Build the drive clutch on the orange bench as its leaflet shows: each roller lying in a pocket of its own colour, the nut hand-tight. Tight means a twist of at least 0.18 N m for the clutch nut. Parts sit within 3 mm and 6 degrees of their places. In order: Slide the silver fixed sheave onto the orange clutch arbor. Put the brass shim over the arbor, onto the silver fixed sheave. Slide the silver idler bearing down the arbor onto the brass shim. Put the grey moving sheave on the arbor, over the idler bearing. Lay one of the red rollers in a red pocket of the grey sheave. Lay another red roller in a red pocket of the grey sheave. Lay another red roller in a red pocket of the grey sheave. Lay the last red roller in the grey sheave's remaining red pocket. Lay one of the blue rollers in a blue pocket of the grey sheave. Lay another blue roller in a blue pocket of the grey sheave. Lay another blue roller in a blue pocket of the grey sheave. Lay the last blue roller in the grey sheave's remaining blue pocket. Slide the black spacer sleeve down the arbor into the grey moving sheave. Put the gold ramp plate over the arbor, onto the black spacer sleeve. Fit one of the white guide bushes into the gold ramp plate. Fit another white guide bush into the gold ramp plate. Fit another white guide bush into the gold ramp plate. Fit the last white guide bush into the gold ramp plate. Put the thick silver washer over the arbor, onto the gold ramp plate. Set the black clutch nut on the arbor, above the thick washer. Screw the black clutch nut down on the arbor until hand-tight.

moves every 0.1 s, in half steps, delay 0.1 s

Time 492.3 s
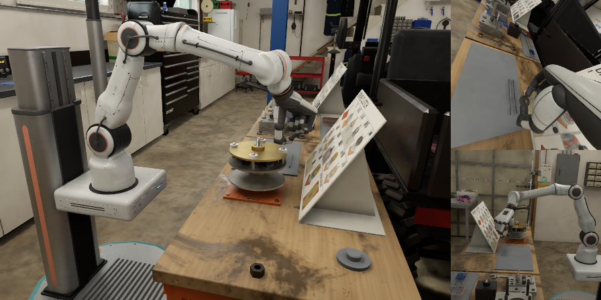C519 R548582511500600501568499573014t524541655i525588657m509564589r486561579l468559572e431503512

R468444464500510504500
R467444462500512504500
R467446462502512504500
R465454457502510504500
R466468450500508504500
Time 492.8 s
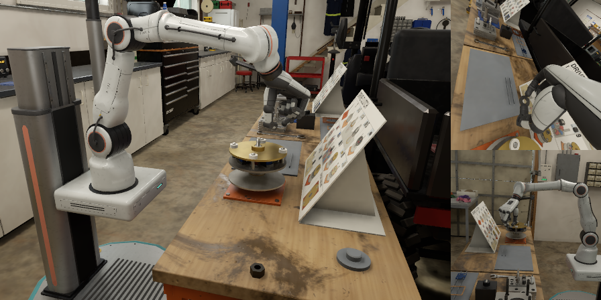C519 R539567501499600502576499565014t524541655i525588657m509564589r486561579l468559572e422500512

R464482442499508503500
R466494436499506503500
R464500433499506503500
R466500432500506504500
R464500433499506503500
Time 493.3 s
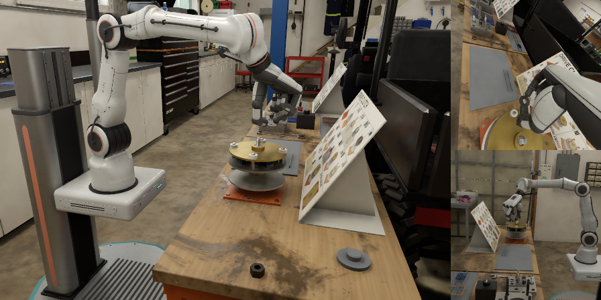C519 R531562487498600503580500560014t524541655i525588657m509564589r486561579l468559572e418499510

R465500435501506502500
R469498442501506502500
R474502448499506503500
R484510470
R492518488
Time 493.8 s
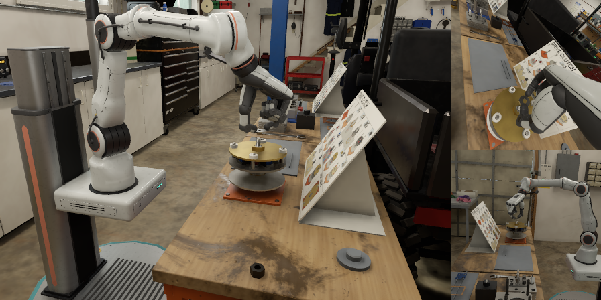C519 R521562469497600504584501555014t524541655i525588657m509564589r486561579l468559572e417499507

hold
R500504500
hold
hold
hold
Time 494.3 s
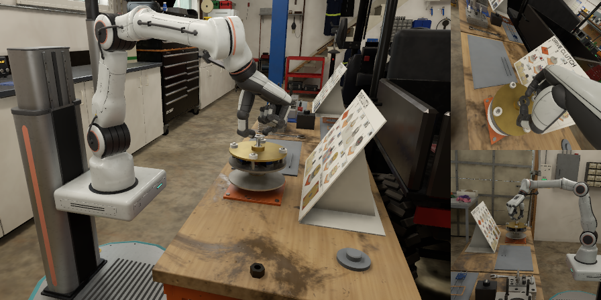C519 R521565467496600503584502555014t524541655i525588657m509564589r486561579l468559572e417499506

R498500501503500501500
R498502501505500502500
R500504500508500503500
R501506502
R500508500503500503500
R498508501503500501500
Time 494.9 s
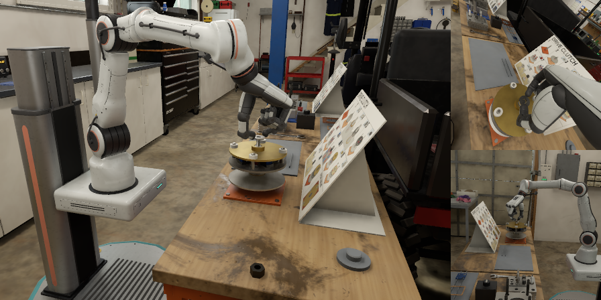C519 R521566467495600507584501555014t524541655i525588657m509564589r486561579l468559572e419500505

R498510501
R498508501
R498508501
R498510501t501506497i500496499
R498508501
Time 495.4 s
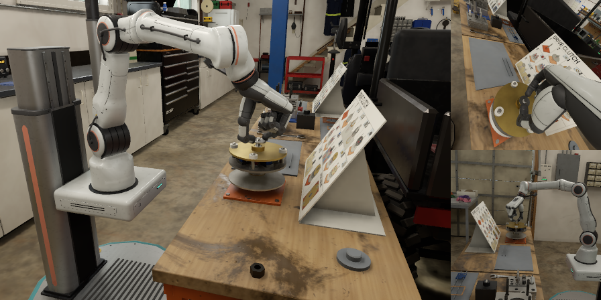C519 R521569467494599509584500555014t524541655i525588657m509564589r486561579l468559572e419500504

R498506501
R498506501t500505498
Rt500503499i501497499m500499502r500499502l501500502
R498502501m500498504r500498503l501499503
Rm500498505r500498504l501499504
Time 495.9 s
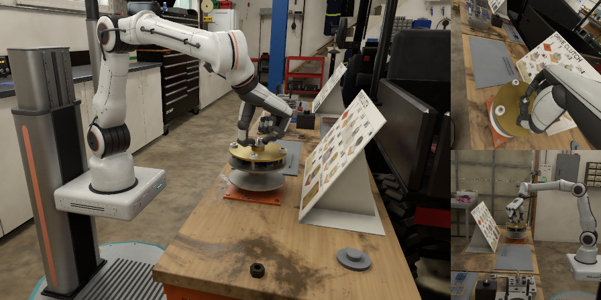C519 R521571467494599509584500555014t525541654i525589657m509564589r486561580l469559572e419500504

Rm500499504r500499503l501499503
hold
hold
Rt500502499i500498499
Rt500499500i500499500m500500499r500500499
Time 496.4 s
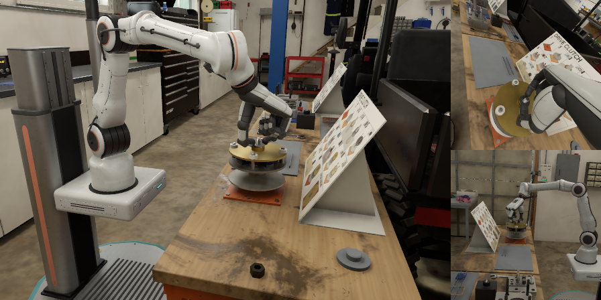C519 R521571467494599509584500555013t525541654i525589657m509562595r486559584l469558576e419500504

Ri500501500
Rt500498500i500502500
Rt500497500i500504500
Rt500497500i500504500
Rt499496500i499507500m500499504r500499503l500499502
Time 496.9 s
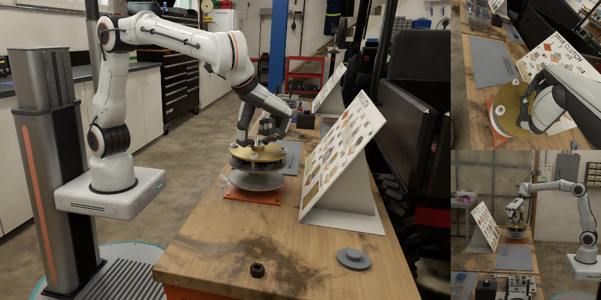C519 R521572467494599509584500555017t525539654i525591657m509562594r486559584l469558576e419500504

Rt500498500i499505499m500499508r500501505l501498504
Rm500500508r500500505l501498504
Rt500501500m500501506r499501504l501498504
Rm500501504r499500503l500500503
Rr500500503l500500503
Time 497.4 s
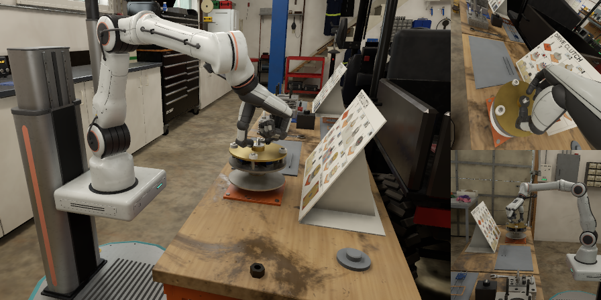C519 R521572467494599509584500555022t524536654i524597656m509562603r486559590l470555582e419500504

Ri500499500r500499502
hold
Rr500499501l500500501
Rr500499501
Rr500499501
R498488501497500499500r500499501
R499470503494500496500
R497454495489500494500
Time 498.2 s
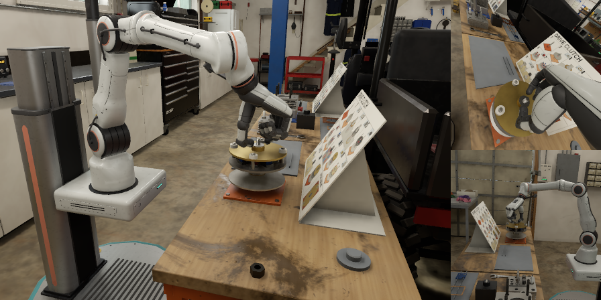C519 R521571467494600508584501555021t524537654i524596656m509562605r486557593l469555585e419500504

R495448480486502493500
R493458457490504493500
R492480431497506497500
R494498415500506500500
R495502412500508500500
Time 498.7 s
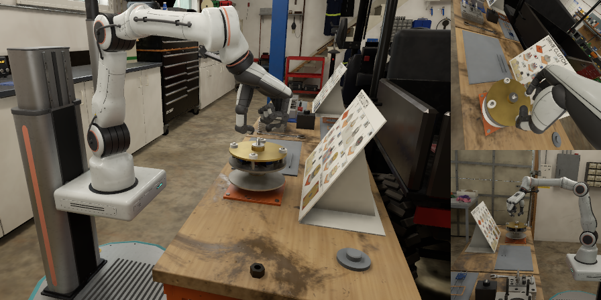C519 R520561458499600499585501552021t524537654i524596656m509562605r486557594l469555585e417500504

R492502411500508500500
R492500411498508501500
R491500409498508501500
R492500411498508501500
R492506411500506500500
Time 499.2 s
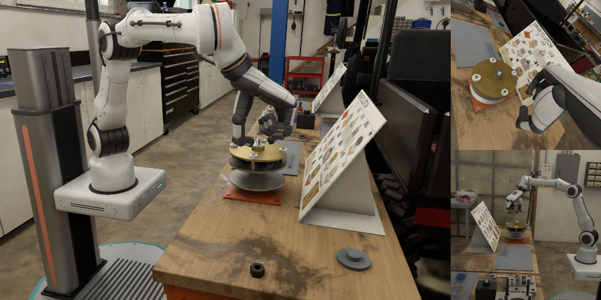C519 R519561433499600500589501546021t524537654i524596656m509562605r486557594l469555585e424506491

R494514417500506500500
R495524418497506499500
R494534421497506499500
R494542426
R494546426498504501500
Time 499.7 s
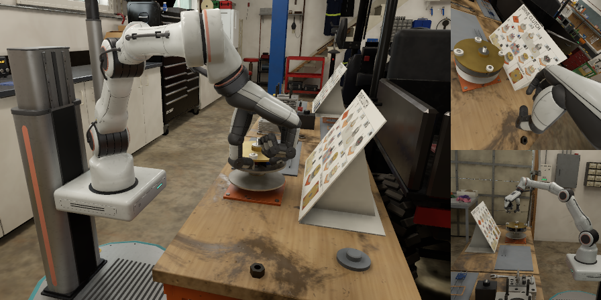C519 R517566410499600500591501541021t524537654i524596656m509562605r486557594l469555585e431516475

R495546427498506501500
R494544426497506499500
R495540432497504499500
R495536441497504499500
R497532451
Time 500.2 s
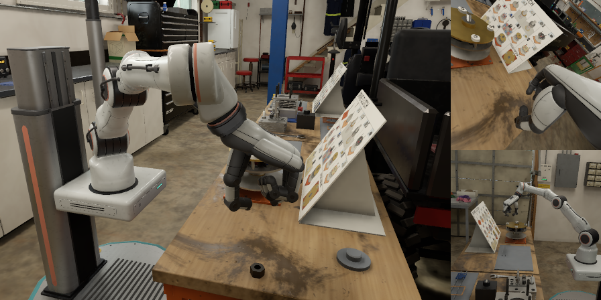C519 R516579390498600500593502537021t524537654i524596656m509562605r486557594l469555585e435534460

R499534459499502498500
R496548469500502500500
R497548484
R499538494
R500520500
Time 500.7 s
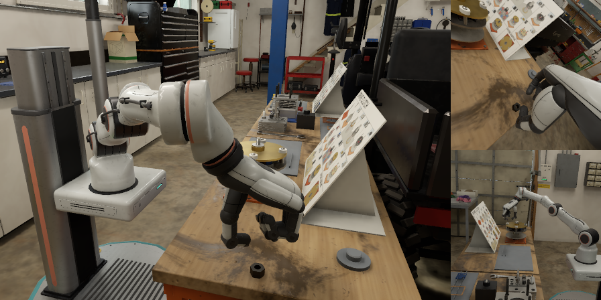C519 R515590380498600501593501535021t524537654i524596656m509562605r486557594l469555585e437548451

hold
R499498503
hold
hold
hold
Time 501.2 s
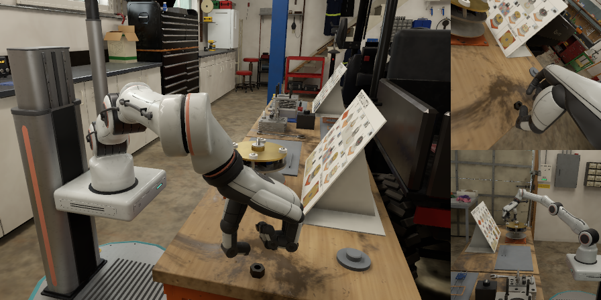C519 R515593379499600500593501535021t524537654i524596656m509562605r486557594l469555585e437546452

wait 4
R499496503
hold
hold
hold
R499500503
R498502501
R498504501499502498500
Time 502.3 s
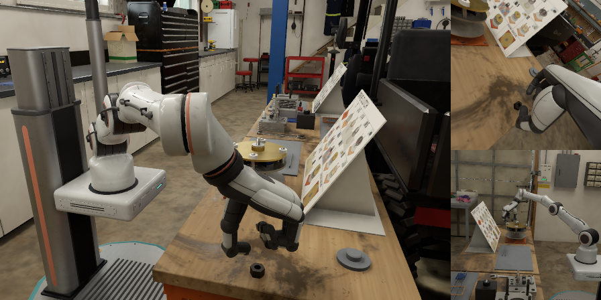C519 R516593379499600500593501535021t524537654i524596656m509562605r486557594l469555585e437546452

R496508502
R496508502
R497510499
R499510498
R498508501
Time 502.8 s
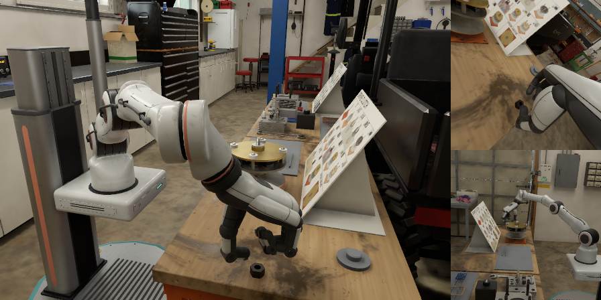C519 R515596379499600500594501535021t524537654i524596656m509562605r486557594l469555585e436544453

R498508501
R498508501
R498510501500502500500
R499508503
R499508503
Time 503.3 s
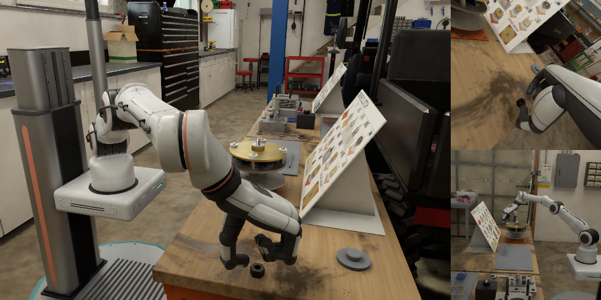C519 R515599379499600500594501534021t524537654i524596656m509562605r486557594l469555585e436544453

R499508503
R498508501
R498508501
R498508501
R499508503
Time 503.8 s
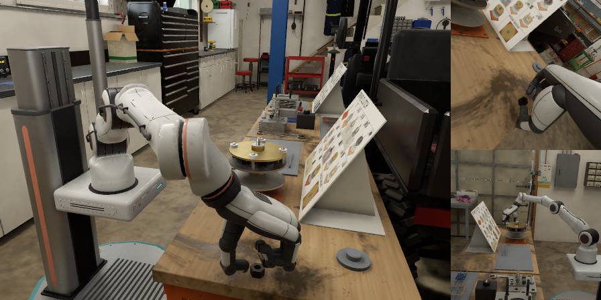C519 R515602379499600500594501534021t524537654i524596656m509562605r486557594l469555585e436543453

R499508503
R499508503
R499506503
R498504501
hold
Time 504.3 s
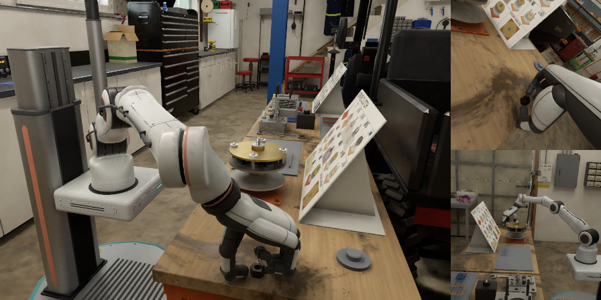C519 R515605379499600500594501534021t524537654i524596656m509562605r486557594l469555585e436543453

hold
hold
Rt500504500i500496500
Rt500505500
Ri500496500
Ri500496500
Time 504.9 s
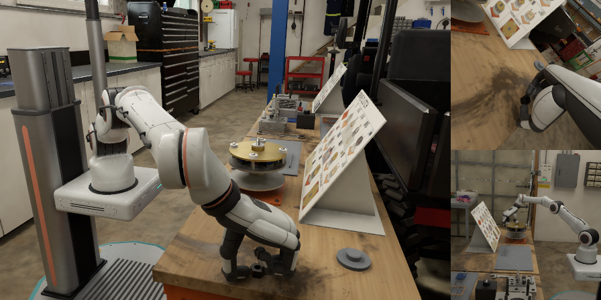C519 R515606378499600500594501534015t524541654i524593656m509562605r486557594l469555585e436543453

R499498503t500501500i500496500
Rt500502500i500496500
Rt500503500i500496500
Rt500503500i500496500
Rt500503500i500496500
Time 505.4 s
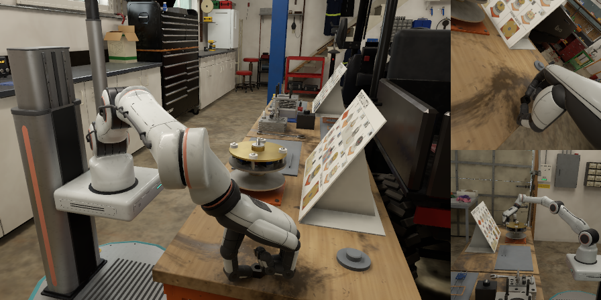C519 R515606379499600500594501534009t524544655i525588656m509562605r486557594l469555585e436543453

Rt500499500i500499500
Rt500501499i500498499m500500499r500500498l501501499
Rt501504498i501496498m500500495r500500496l501501496
R499500503t501505498r500500496
Rt501506498i501495498m500500495r500500496l501501496
Rm500500496r500500496l501501496
Rm500500496r500501496
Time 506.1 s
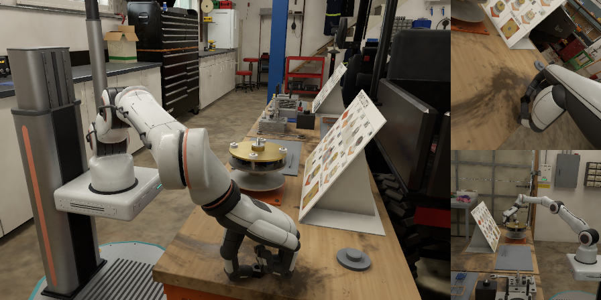C519 R515606379499600500594501534008t525545654i525586656m509562599r486557589l470557580e436543453

Rm500500496r500501496l500501497
Rm500500496r500501496l500501497
Rm500500496r500501496l500501497
Rm500500496r500501496l500501497
hold
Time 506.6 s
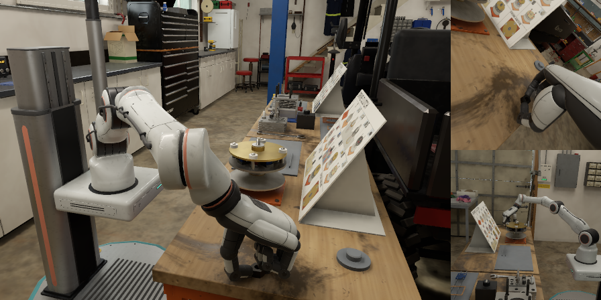C519 R515606379499600500594501534007t525545654i525586656m509562592r486558582l470558575e436543453

Rm500501497r499502498l500501498
hold
hold
R499480503m500501500r500502499
R500462504
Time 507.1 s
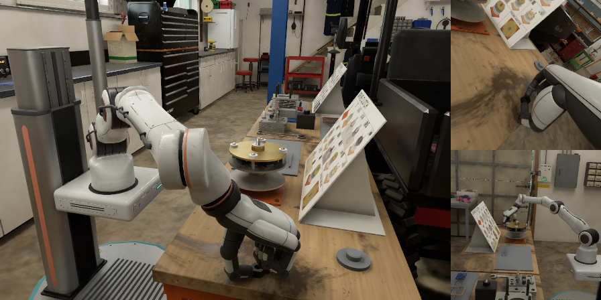C519 R515606379499600500594501534008t525545654i525586656m509563589r486560580l469560573e436543453

R500444515498498501500
R500434529
R501432546
R501440559
R503444563500500500500
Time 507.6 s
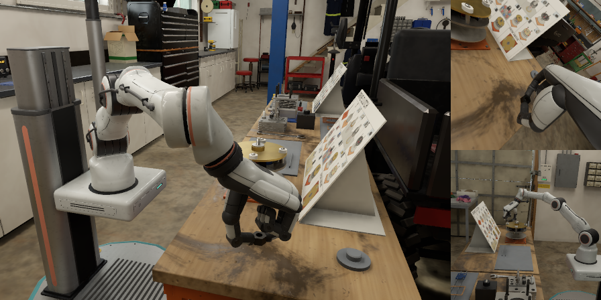C519 R516591386499600499594501535008t525545654i525586656m509564589r486561579l469560572e435536458

R502442561
R504442560
R502442561
R502440561
R503438563
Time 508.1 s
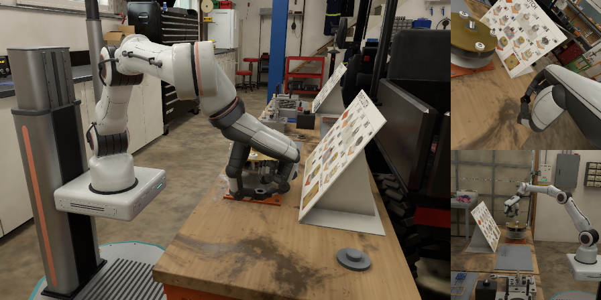C519 R517576402499600499594501534008t525546654i525586656m509564589r486561579l469560572e431520471

R502440561
R502444561
R503452565
R504464571
R503480578
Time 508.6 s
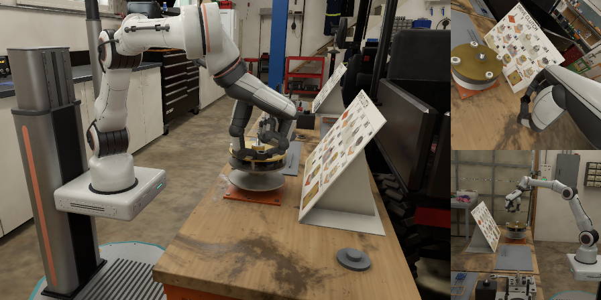C519 R518562419499600499594501534008t525546654i525586656m509564589r486561579l469560572e427510483

R502492581
R503498582
R503498582
R503496582
R503496582
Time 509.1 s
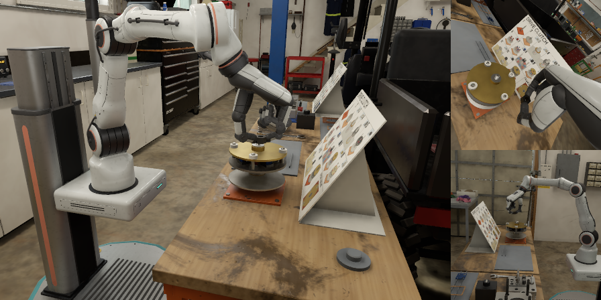C519 R519560439499600499594502534008t525546654i525586656m509564589r486561579l469560572e420502498

R503498582
R502500581
R501506572
R499514560
R500518542
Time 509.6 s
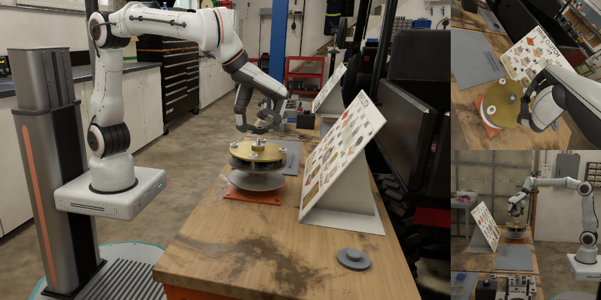C519 R520562462499600499594502534008t525546654i525586656m509564589r486561579l469560572e412498510

R502516528
R500508513
hold
hold
hold
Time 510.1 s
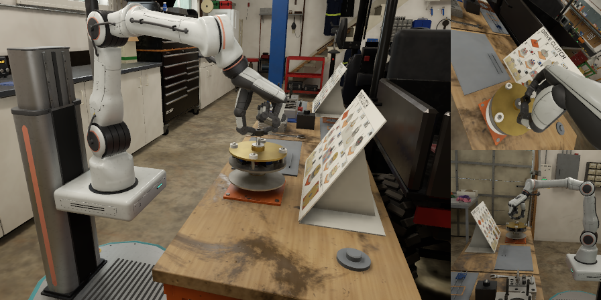C519 R520564467499600499594501535008t525546654i525586656m509564589r486561579l469560572e409497513

hold
hold
hold
R499500498
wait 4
R498500501
R497502499
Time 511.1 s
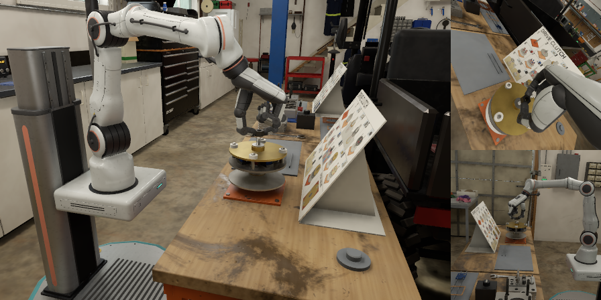C519 R521565467499600499594501535008t525546654i525586656m509564589r486561579l469560572e409497513

R497502499
R500502500502500499500
R500504500
R498504501
R498504501
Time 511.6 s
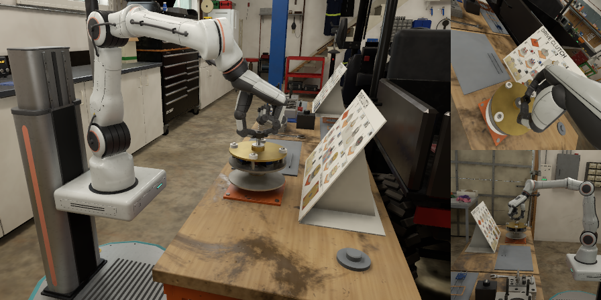C519 R521566467499600500594501535008t525546654i525586656m509564589r486561579l469560572e410497513

R498502501
R497504499
R497504499
R500504500
hold
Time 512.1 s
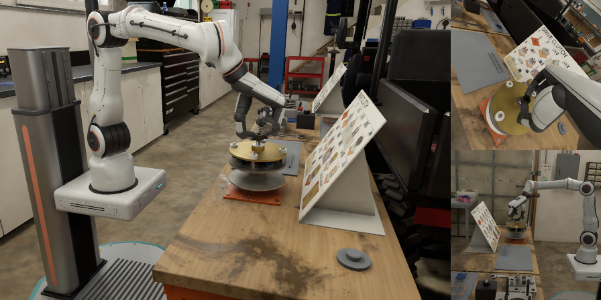C519 R521567467499600500594501535008t525546654i525586656m509564589r486561579l469560572e410497513

R498502501
hold
hold
hold
hold
R498500501
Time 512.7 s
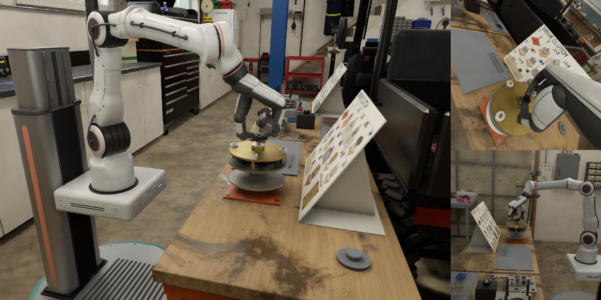C519 R521568467499600500594501535008t525546654i525586656m509564589r486561579l469560572e410497513

R500502500
R500502500
hold
R498502501
hold
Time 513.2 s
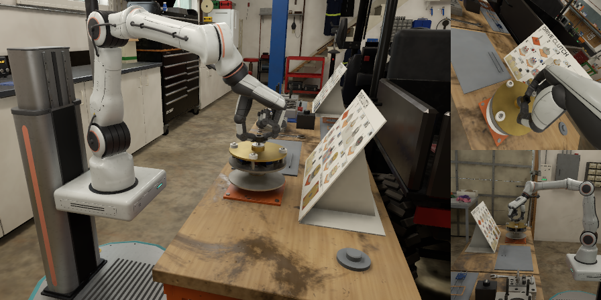C519 R521569467499600500594501535008t525546654i525586656m509564589r486561579l469560572e410497513

R499502498
R499502498
hold
hold
R500498500
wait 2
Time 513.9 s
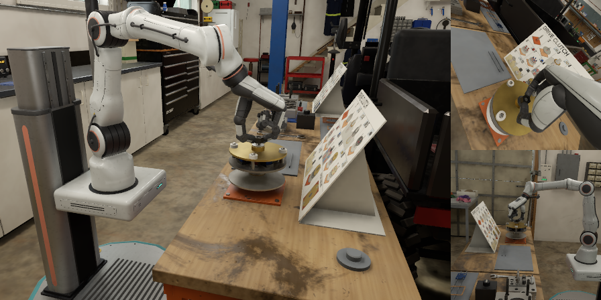C519 R521569467499600500594501535008t525545654i525586656m509564589r486561579l469560572e410497513

hold
hold
hold
R497498499
R497500499
hold
R498502501
Ri501494498
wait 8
Rt500501499i500499499m500500502r500499501l500500501
Rt500496500i500504500m500500503r500499503l500499502
Rt498496500i501505500m500499504r500499504l501499503
Rt493497500i507503500m500499504l501499503
Rt487502500i512498500r500500503l501500503
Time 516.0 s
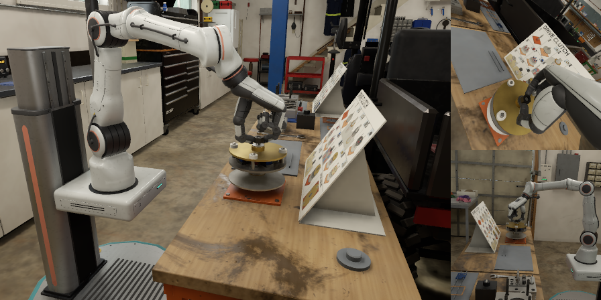C519 R520570467499600500594501535013t524542654i526590656m509563593r486560583l469559575e410497513

Rt485506500i514494500m500500503
Rt490507500i509493500r500500502
Rt497507500i503493500m500500502l500499501
Rt503507499i497493498r500499501
Rt505508499i495492498m500500501r500499501l501500501
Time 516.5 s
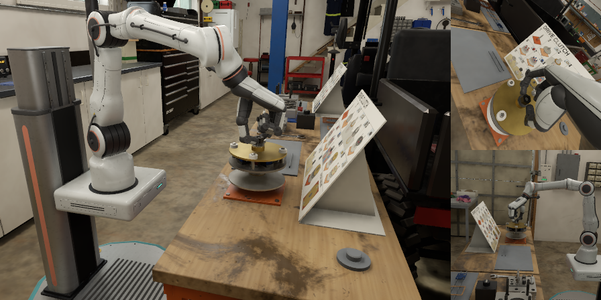C519 R520570467499600500594501535002t509550654i541582656m509563597r486560586l469558578e410497513

Rt505505499i495494498l501500501
Rt506503499i496495498m500500501r500500501
Rt507502498i495496497l500500501
Rt508502498i494497497
Rt508502498i493497497m500500501
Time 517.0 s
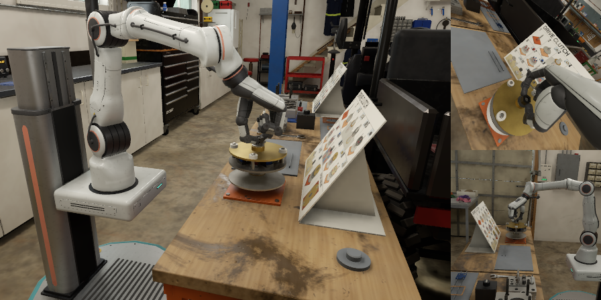C519 R521570467499600500594501535002t513550654i538583656m509563598r486559587l470558579e410497513

R497498499t509503498i493496497
Rt509503498i494496497
Rt508504498i494495497r500500501
Rt507505498
Rt503499499i497500499
